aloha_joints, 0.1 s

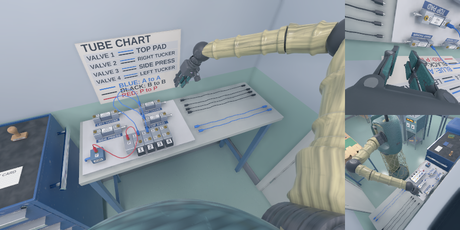R joints 115 51 47 96 -68 -39 33, 852 -303 205, 33 34 -88, -2 94 35, 28. Torso joints 767. Base. Head -18 47. Camera 126 -26 765, 65 -21 -73, -31 -95 0
[2.012, 0.894, 0.826, 1.671, -1.191, -0.689, 0.584, 0.25, 0.767, 0.000, 0.000, 0.000, -0.314, 0.820]

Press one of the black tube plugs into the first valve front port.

[2.007, 0.889, 0.815, 1.627, -1.108, -0.717, 0.818, 0.25, 0.768, 0.000, 0.000, 0.000, -0.314, 0.820]
